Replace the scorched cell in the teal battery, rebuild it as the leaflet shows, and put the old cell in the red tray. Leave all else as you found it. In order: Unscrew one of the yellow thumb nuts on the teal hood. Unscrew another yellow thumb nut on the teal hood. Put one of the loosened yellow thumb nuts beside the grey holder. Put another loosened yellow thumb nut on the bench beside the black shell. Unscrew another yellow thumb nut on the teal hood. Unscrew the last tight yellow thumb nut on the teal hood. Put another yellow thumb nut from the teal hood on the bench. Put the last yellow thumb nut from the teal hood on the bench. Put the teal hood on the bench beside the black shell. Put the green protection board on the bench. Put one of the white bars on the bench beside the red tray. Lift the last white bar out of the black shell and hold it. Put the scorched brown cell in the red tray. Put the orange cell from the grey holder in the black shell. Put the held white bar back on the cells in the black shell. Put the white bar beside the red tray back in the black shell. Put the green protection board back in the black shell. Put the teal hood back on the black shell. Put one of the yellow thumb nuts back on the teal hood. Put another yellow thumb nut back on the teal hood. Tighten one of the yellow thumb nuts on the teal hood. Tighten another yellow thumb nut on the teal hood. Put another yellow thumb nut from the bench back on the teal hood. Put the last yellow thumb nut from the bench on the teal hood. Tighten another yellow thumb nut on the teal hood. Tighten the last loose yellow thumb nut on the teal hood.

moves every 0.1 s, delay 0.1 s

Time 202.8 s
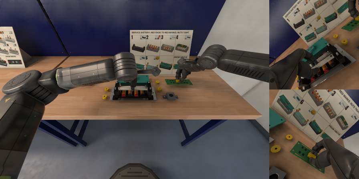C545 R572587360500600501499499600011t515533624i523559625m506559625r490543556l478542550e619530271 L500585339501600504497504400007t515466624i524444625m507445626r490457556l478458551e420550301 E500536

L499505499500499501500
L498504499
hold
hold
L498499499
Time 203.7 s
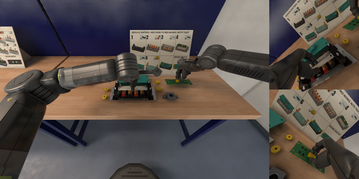C545 R572587360500600501499499600011t515533624i523559625m506559625r490543556l478542550e619530271 L499585339499600504499504400007t516466624i524444625m506445626r490457556l478458551e421550302 E500536

hold
Rt501519493i499491497
hold
hold
L499499498499502499500i499508497m499512494
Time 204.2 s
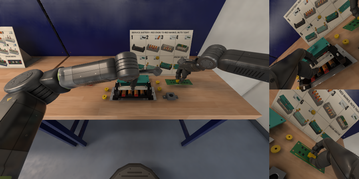C545 R572587360500600501499499600011t515533624i523559625m506559625r490543556l478542550e619530271 L499585339499600504499504400007t516466624i524444625m506445626r490457556l478458551e421550302 E500536

L499500498499504497500
L498503499
L498506500
hold
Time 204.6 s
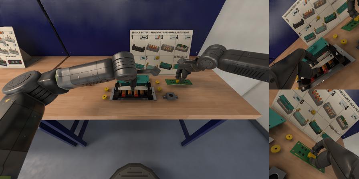C545 R572587360500600501499499600011t515533624i523559625m506559626r490543556l478542550e619530271 L499585339502600503495503400007t516466624i524444625m507445626r490457556l478458551e419551301 E500536

L500501499
hold
hold
L499499499499500500500
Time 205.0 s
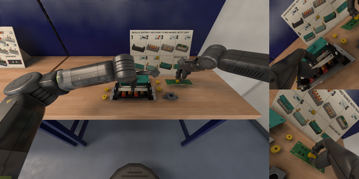C545 R572587360500600501499499600011t515533624i523559625m506559626r490543556l478542550e619530271 L500587339502600503495503400007t516466624i524444625m507445626r490457556l478458551e419552301 E500536

L499501499499499500500
L499503499
L499506500e501500500
L499508500
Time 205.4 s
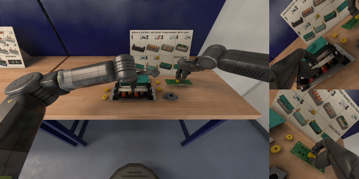C545 R572587360500600501499499600011t515533624i523559625m506559626r490543556l478542550e619530271 L500588339502600502496502400007t516466624i524444625m507445626r490457556l478458551e420552301 E500536

L499508499
L499505499
hold
L499499499
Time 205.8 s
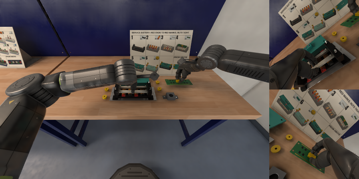C545 R572587360500600501499499600011t515533624i523559625m506559626r490543556l478542550e619530271 L500591339502600502496502400007t516466624i524444625m507445626r490457556l478458551e419553301 E500536

hold
Rt500518494 Lt501484495i499506498m499509496
R499499499 Lt500495499i500502500m500503499
R499499500 Lt500501500i500499500m500499500
